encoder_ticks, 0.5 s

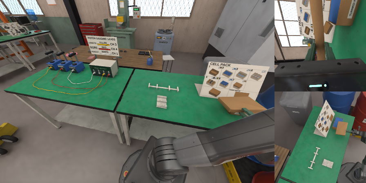R joints 53 46 103 -87 -79 113, 536 -271 137, 87 48 -14, -5 -20 -98, 25. Torso joints 405. Base. Camera -103 48 602, 59 44 -68, 60 -80 0
2648,2567,3225,1057,1154,3330,25,405,0,0,2048

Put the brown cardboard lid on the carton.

2584,2659,3018,1083,1238,3506,0,405,0,0,2048
